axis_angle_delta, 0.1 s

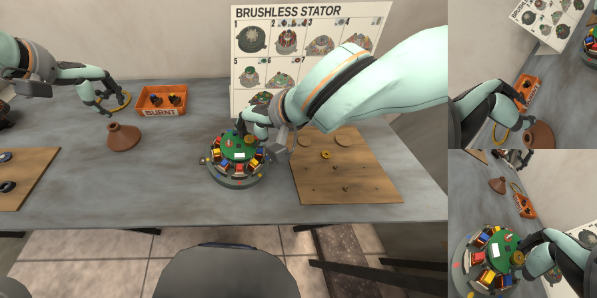R 428 -39 948, 0 -1 -100, 76 65 0, 30, tips 12 18 104, 20 61 106, 5 60 105. L 466 272 1002, 0 0 -100, -96 26 0, 16, tips 13 -19 104, 13 -59 105, 6 -36 62. Base. Head 3 41. Camera 215 5 1231, 54 4 -84, 6 -100 -2

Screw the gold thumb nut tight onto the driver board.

right position: 0.2 0.0 0.0; rotation: 0.02 0.00 1.00 23.7; gripper: 3.0; thumb: 0.0 -0.1 0.0; index: 0.0 0.0 0.0; middle: 0.0 0.0 0.0
left position: 0.0 0.0 0.0; rotation: 0.90 0.38 0.23 0.1; gripper: 1.6; thumb: 0.0 0.0 0.0; index: 0.0 0.0 0.0; middle: 0.0 -0.1 0.0
base: 0.0 0.0 0.0
head: 0.0 0.1
